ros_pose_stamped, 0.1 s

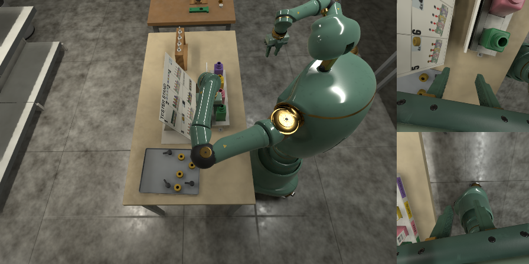R 370 -222 202, 0 0 -100, -58 -82 0, 40. L 378 302 211, 1 0 -100, -72 -70 -1, 50. Base. Camera 23 717 1071, 33 -31 -89, -74 -68 -3
right_pose: {position: {x: 0.3703, y: -0.2220, z: 0.2016}, orientation: {x: 0.953, y: -0.304, z: 0.001, w: 0.001}}
right_gripper: {position: 0.0399}
left_pose: {position: {x: 0.3782, y: 0.3019, z: 0.2108}, orientation: {x: -0.921, y: 0.390, z: -0.003, w: 0.002}}
left_gripper: {position: 0.0500}
base: {forward: 0.0000, left: 0.0000, turn_left: 0.000}

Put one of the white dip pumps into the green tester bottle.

right_pose: {position: {x: 0.3707, y: -0.2232, z: 0.2010}, orientation: {x: 0.952, y: -0.305, z: 0.000, w: 0.000}}
left_pose: {position: {x: 0.3785, y: 0.3009, z: 0.2110}, orientation: {x: -0.921, y: 0.390, z: -0.002, w: 0.003}}
base: {forward: 0.0029, left: -0.0168, turn_left: 0.050}
